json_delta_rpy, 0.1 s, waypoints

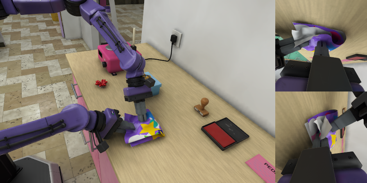R 633 163 19, 64 55 -54, 42 34 84, 6. L 664 211 37, 37 -42 -83, 75 66 0, 3. Camera 759 -252 517, -20 77 -60, 95 30 7

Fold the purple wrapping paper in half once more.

{"right": {"position": {"x": 1.1, "y": -1.3, "z": -4.7}, "rotation": {"roll": -0.5, "pitch": 0.7, "yaw": -0.2}, "grip": 0.00}, "left": {"position": {"x": 13.4, "y": 10.5, "z": -13.2}, "rotation": {"roll": 0.1, "pitch": 0.0, "yaw": 0.1}, "grip": 0.07}}
